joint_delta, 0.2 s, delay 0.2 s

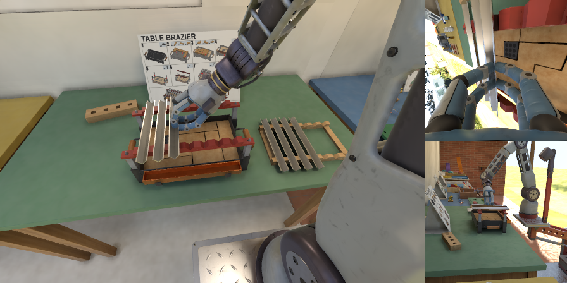R joints -7 13 131 65 52 48, 688 228 163, 0 72 -69, -1 -69 -72, 0, tips 18 -8 145, 18 5 145, -18 6 145, -18 -7 146. Torso joints 355. Base. Camera 308 179 503, 65 -9 -76, -14 -99 0

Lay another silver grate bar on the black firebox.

R501515502510498486500t500511494i500486493m500483492r500520489 B500500500
